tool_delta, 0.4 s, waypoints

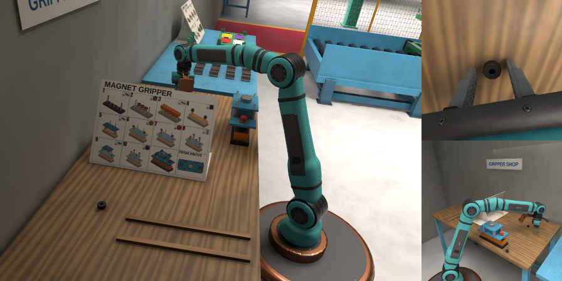R -70 723 1614, 0 100 0, 99 0 17, 45. Base. Camera 745, 6 52 85, 99 -11 0

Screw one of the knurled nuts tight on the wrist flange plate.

R500500506500500500500 B500501500
